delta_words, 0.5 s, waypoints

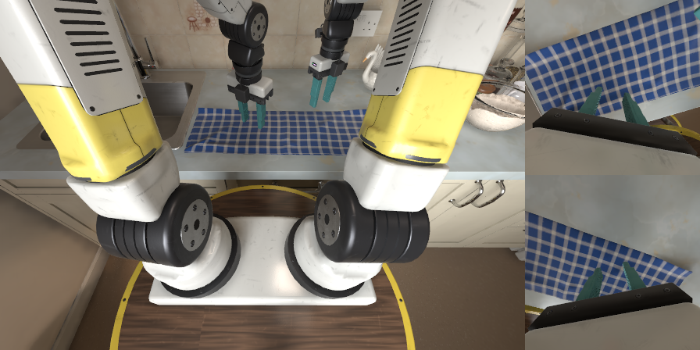R 192 405 630, 0 100 0, 85 0 52, 46. L -28 404 523, 3 99 12, 85 4 -52, 46. Head 0 52. Camera 1395, 0 79 61, 100 0 0

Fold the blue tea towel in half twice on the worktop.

R left 109 up 6 away 29 cw 31 L right 110 up 6 near 33 tipaway 3 ccw 31 tipright 3
